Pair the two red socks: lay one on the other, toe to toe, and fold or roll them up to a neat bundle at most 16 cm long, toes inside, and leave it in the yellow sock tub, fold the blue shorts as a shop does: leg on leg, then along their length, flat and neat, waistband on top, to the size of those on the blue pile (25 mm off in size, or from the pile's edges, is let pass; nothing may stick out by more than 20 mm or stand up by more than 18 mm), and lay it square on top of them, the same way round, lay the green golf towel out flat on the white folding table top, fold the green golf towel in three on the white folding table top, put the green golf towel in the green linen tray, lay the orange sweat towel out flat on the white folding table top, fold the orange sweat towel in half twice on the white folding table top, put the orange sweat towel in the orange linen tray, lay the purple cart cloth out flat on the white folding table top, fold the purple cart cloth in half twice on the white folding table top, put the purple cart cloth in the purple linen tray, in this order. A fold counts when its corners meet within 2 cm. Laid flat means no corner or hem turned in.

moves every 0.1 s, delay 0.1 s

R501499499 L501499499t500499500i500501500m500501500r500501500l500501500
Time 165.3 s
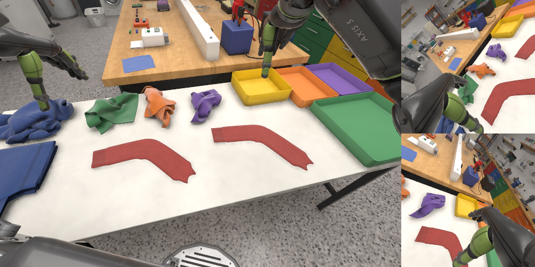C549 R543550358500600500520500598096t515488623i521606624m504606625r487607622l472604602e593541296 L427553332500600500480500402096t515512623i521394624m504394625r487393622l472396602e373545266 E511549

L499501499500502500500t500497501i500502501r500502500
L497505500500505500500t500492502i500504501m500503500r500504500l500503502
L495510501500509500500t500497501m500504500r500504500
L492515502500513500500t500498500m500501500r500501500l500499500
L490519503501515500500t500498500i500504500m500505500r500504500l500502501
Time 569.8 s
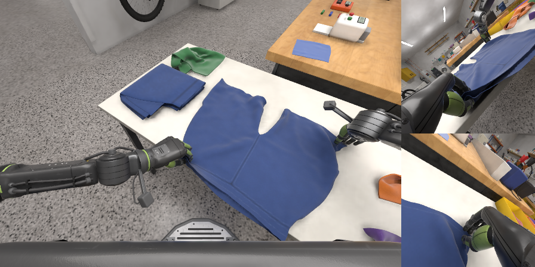C555 R629627336507600505581491558008t515535624i521558626m504558625r487559622l472561609e635551254 L490624313533591524425540447000t516459623i522444625m504446625r487450622l472448609e382577272 E500555

R508500503
R508500503
R508499503
R508500503
R508500503
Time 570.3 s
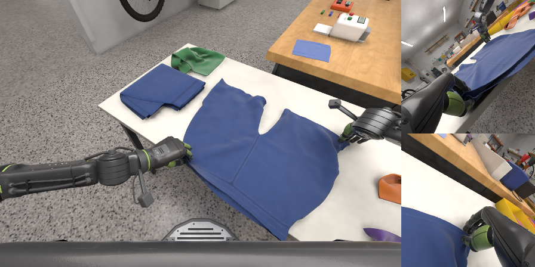C555 R634627338507600505581491558008t515535624i521558626m504558625r487559622l472561609e635551254 L490624313533591524425540447000t516459623i522444625m504446625r487450622l472448609e382577272 E500555

R508500503
R508500503t501501500
R506499502
hold
hold
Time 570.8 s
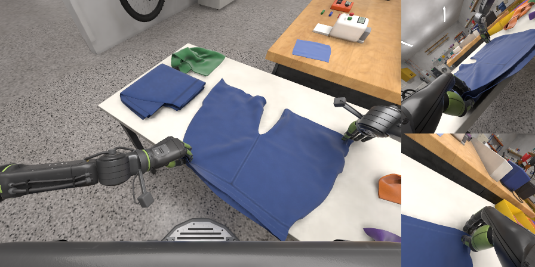C555 R638628340507600505581491558008t515535625i521558626m504558625r487559622l472561609e635551255 L490624313533591524425540447000t516459623i522444625m504446625r487450622l472448609e382577272 E500555

R500500500
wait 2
R499493500t500500499i500501500m500501500r500501500
R499487500t500499499i500502500m500502500r500502500l500501500
R499481500t500498500
R499477500t500497500i500503500m500503500r500502500l500503500
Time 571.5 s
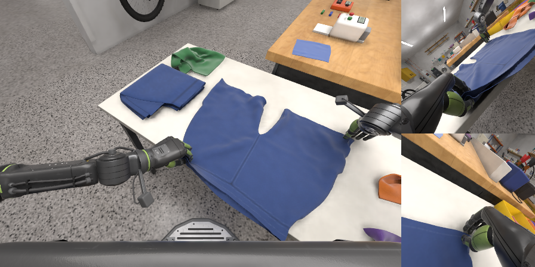C555 R638625340507600505581491558009t515535624i521559626m504559625r487560622l472561609e635551254 L490624313533592524425540447000t516459623i522444625m504446625r487450622l472448609e382577272 E500555

R498476500i500502500m500502500 L499499499
R497477500500499500500t500497500i500503500m500503500r500503500l500503500
R494479501501496499500
R490480502501494498500t500497500i500503500m500503500r500503500l500503500
R486480504501492498500
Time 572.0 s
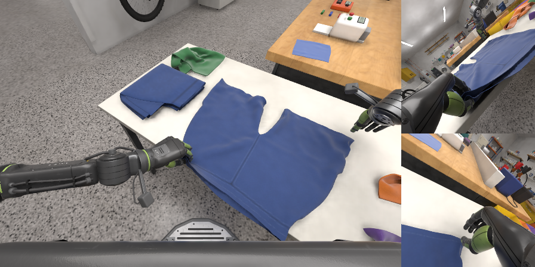C555 R637614340508600506580490560016t515531624i521563626m504563625r487563622l472565609e635549251 L490624313533591524425540447000t516459623i522444625m504446625r487450622l472448609e382577272 E500555

R483481505502491498500t500497500i500503500m500503500r500503500l500503500
R480482505503489497500
R477483506504487497500t500496500i500503500m500503500r500503500l500503500
R474485507504485497500
R473487507504484496500t500497500i500502500m500502500r500503500l500503500
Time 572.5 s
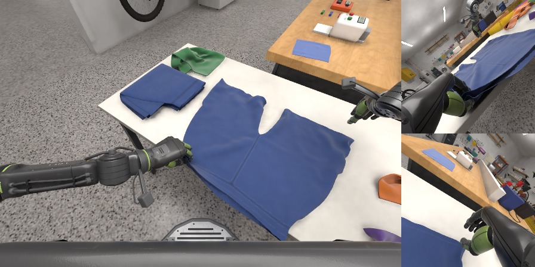C555 R628604344511599512566484573024t515528624i521566626m504566625r487567622l472569609e636549249 L490624313533592524425540447000t516459623i522444625m504446625r487450622l472448609e382577272 E500555

R475489506504485497500r500502500
R477492506504486498500i500502500m500502500
R482494505503489499500i500501500m500501500
R488496503502493499500
hold
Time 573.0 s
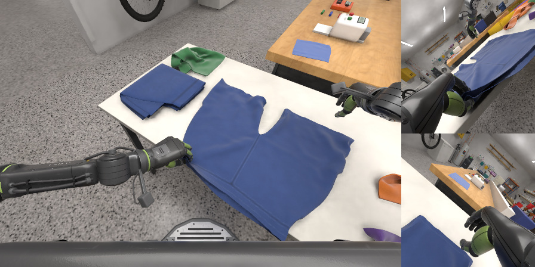C555 R616599348511597522544476586029t515525624i521569626m504569625r487569622l472571609e636548249 L490624313533591524425540447000t516459623i522444625m504446625r487450622l472448609e382577272 E500555

R498499499501499500500
R499499499
hold
R498499501t500498500i500501500m500501500r500501500l500501500
R491499506500497500500
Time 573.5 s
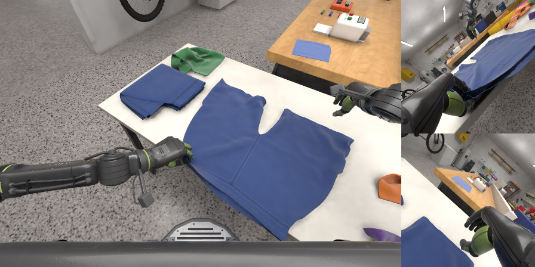C555 R614599348511597523541474587029t515525624i521569626m504569625r487569622l472571609e636549248 L490624313533591524425540447000t516459623i522444625m504446625r487450622l472448609e382577272 E500555

R482498511500494500500t500497500i500502500m500502500r500502500l500503500
R472498518501492500500r500502500
R464499523501490499500t500497500i500503500m500503500r500503500l500503500e494498531
R459500527501488499500e492496535
R456500529501487500500t500497501i500503500m500503500r500503500l500503500
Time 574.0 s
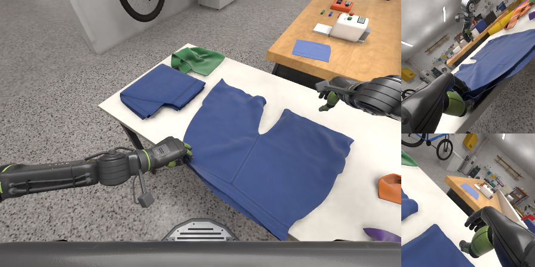C555 R603600356508596525530474592035t515522624i521571626m504571625r487572622l472574609e634549258 L490624313533592524425540447000t516459623i522444625m504446625r487450622l472448609e382578272 E500555

R455500529501487500500
R455499529501487500500t500498500i500502500m500502500r500503500l500503500
R456499529501488500500
R457501528500488500500t500498500i500502500m500502500r500502500e479498536
R457501528500488500500e477497535
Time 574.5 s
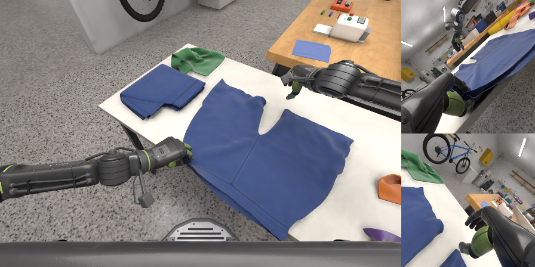C555 R579600373502596527507473596041t515519624i521575626m504575625r487576622l472578609e626549278 L490624313533592524425540447000t516459623i522444625m504446625r487450622l472448609e382578272 E500555

R458500529501489500500t501498500i500502500m500502500r500502500l500502500e475499533
R457503529501489500500e473501532
R457505529501489500500t500498500i500502500m500502500
R458508529500489500500
R459511529500490500500r500501500l500501500
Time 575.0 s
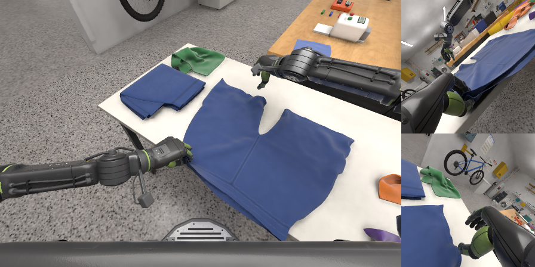C555 R555602389496596527486473595046t515516624i521577626m504577625r487578622l472580609e611548296 L490624313533591524425540447000t516459623i522444625m504446625r487450622l472448609e382578272 E500555

R459515529500490500500t500499500i500501500m500501500
R460516529500490500500r500501500e456507525
R466514526500491500500e457506521
R472512522501493500500e461509517
R480510516501496500500
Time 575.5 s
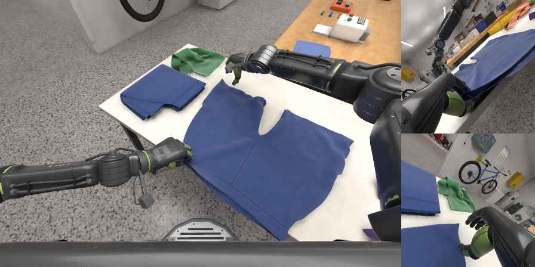C555 R533611405492597524468474591049t515515625i521579626m504579625r487579622l472581610e589552311 L490625313533591524425540447000t516459623i522444625m504446625r487450622l472448609e383578272 E500555

R487505510500497500500
R494500505
hold
R501500499
hold
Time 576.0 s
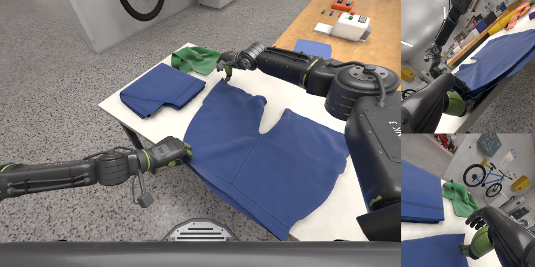C555 R527613410490597524463475590049t515515625i521579626m504579625r487579622l472581610e579554314 L490623313533591524425540447000t516459623i522444625m504446625r487450622l472448609e383577272 E500555

hold
hold
R501499498
R502499498
hold
hold
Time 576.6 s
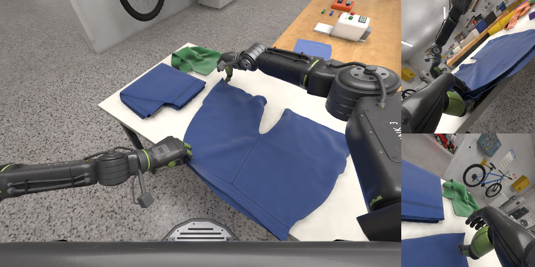C555 R527613410490597524464474590049t515515625i521579626m504579625r487579622l472581610e579554314 L490623313533591524425540447000t516459623i522444625m504446625r487450622l472448609e383577272 E500555

hold
R500502500
R499505501
R498509501
R498511502499500500500
R498514503
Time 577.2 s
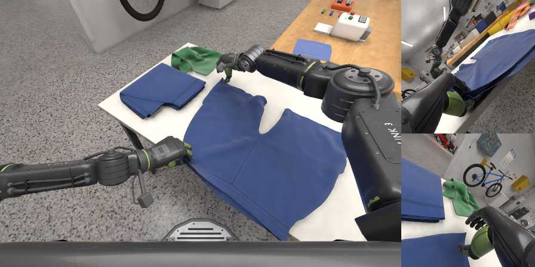C555 R527616411490597524464474590049t515515625i521579626m504579625r487579622l472581610e577556314 L490623313533591524425540447000t516459623i522444625m504446625r487450622l472448609e383577272 E500555

R498514503499500499500
R498513502
R498510502499500500500
R499508501
R500504500
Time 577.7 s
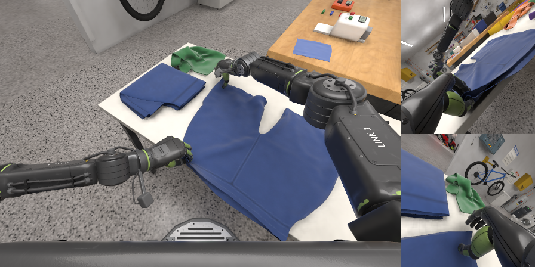C555 R525623413491597521463477590049t515515625i521579626m504579625r487579622l472581610e570562315 L490623313533591524425540447000t516459623i522444625m504446625r487450622l472448609e383577272 E500555

R500501499
R500499499
hold
hold
R502499497499501499500t500505500i500495500m500495500r500495500l500496500
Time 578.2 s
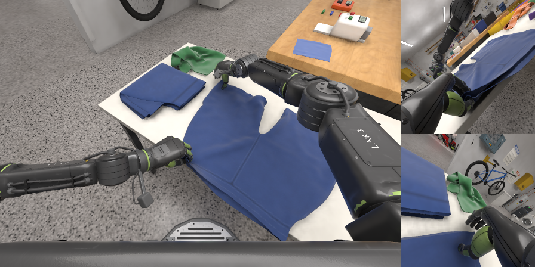C555 R525625413491597521463477590049t515515625i521579626m504579625r487579622l472581610e569564315 L490623313533591524425540447000t516459623i522444625m504446625r487450622l472448609e383577272 E500555

R503500497i500497500m500499500r500494500l500494500
R503500497499500499500i500495500m500496500r500496500l500497500
R502501496t500510500i500489500m500489500r500490500l500492500
R502500496t500511500i500488500m500488500r500495500l500490500
R503500497t500503499i500498499m500499499r500494500l500494500
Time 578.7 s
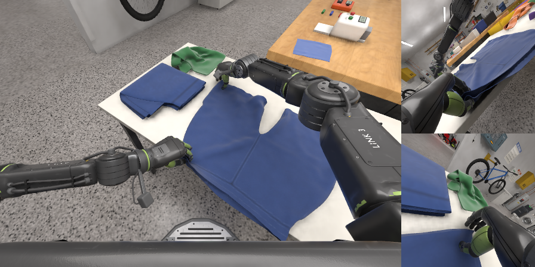C555 R526626412493598519463479591032t515523625i521570626m504571626r487570622l472573610e569563315 L490623313533591524425540447000t516459623i522444625m504446625r487450622l472448609e383577272 E500555

R502500497500500500500t501509498i500495499m500498499r500493500l501493500
R501500497t501513496i500493498m500497499r500492500l501494500
Rt501515496i500490498m500494499
hold
R501499498t500504499
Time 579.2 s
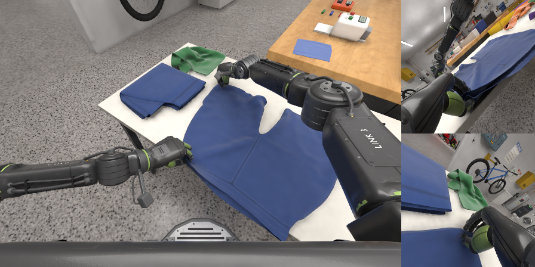C555 R527626412493598519463479591007t516539621i521559624m504564624r487561622l473563610e570563314 L490623313533591524425540447000t516459623i522444625m504446625r487450622l472448609e383577272 E500555

Rm500499500r500499500
Rm500498500l500499500
Rt500501500r500498500
Ri500498500l500498500
Rt500502500
Rm500499500r500499500
Ri499498500r500499500l500499500
Rm500498500r500498500
Rt500502500l500498500
Ri500497500
Rt501503499i500497499m500499500r500499500
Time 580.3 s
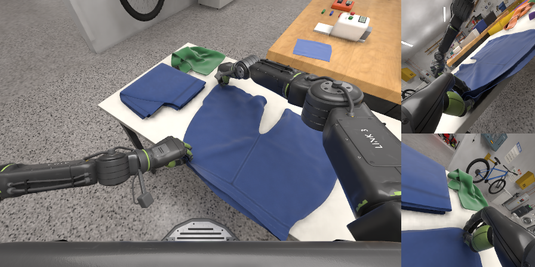C555 R527626412493598519463479591002t515542621i520556624m504560624r487557622l473559610e571563314 L490623313533591524425540447000t516459623i522444625m504446625r487450622l472448609e383577272 E500555

Rt501504499m500498500r500498500l500498500
Ri500497499
R500496498 L501498499500501501500
R501490496i500496499 L501496499499503502500
R503484495501499501500t501504499m500499500r500499500e512487499 L502494499497504503500
R506479493502498501500i500495499l500499500 L503492499497505504500
R508476492502498501500 L503491499498506504500
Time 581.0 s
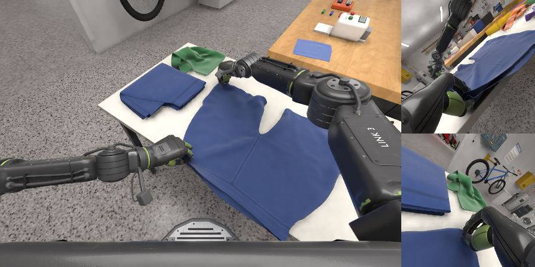C555 R527623411492598520463479590000t516542622i521556624m504558624r487555622l473557610e574560314 L491622312531593520422537449000t516459623i522444625m504447625r487450622l472448609e383574275 E500555

R510475491501498501500t501505499m500499500r500499500 L503491498498506504500
R512473490501497501500i500495498l500499500 L503491498498505503500
R514473489501496501500m500498500r500499500 L502491497498505503500
R515474488501496500500t501506498i499494498r500499500l500499500 L502492498499505503500
R516475487501496500500 L503492498499504502500
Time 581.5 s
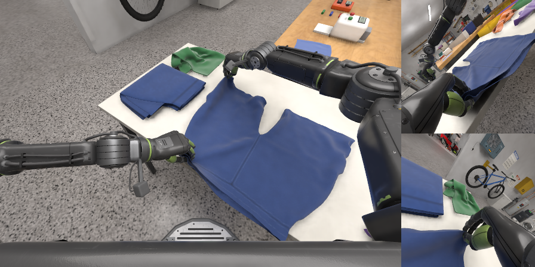C555 R533610407490597522459475588000t516543622i521556625m504557624r487554622l473555610e587553311 L492618312527595514415530456000t516459623i522444625m504447625r487450622l472448609e384567281 E500555

R517477487501496501500r500499500l500499500 L503493498499504502500
R518480486501495501500t501506498i500493498m500499500 L503493497499504502500
R518481486501495501500r500499500e521493488 L503493498499504501500e502494505
R518484486501496501500t501507498l500499500e519494488 L502493498499504501500e503488507
R518487486501496501500r500499500e519498487 L502493497499504502500
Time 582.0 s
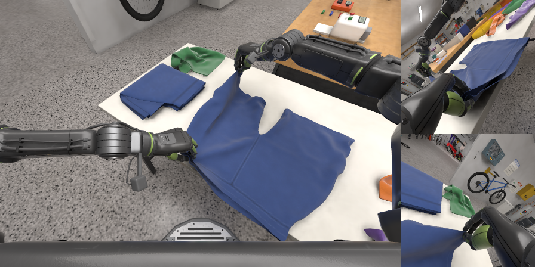C555 R542599400487596524452473583000t516542622i521556625m504555624r487552622l473554610e600548305 L493615311524596510411527463000t516459623i522444625m504447625r487450622l472448609e385562285 E500555

R519487486501495501500i499493498m500499500 L503493497499504502500
R519488485501495501500r500499500l500499500 L503494498500504502500
R520491483500495501500t501508497 L503495497500504502500
R521489483501495501500i500492497m500499499r500499500 L503493497499504502500
R521490483501495501500l500499500 L503493497499505502500
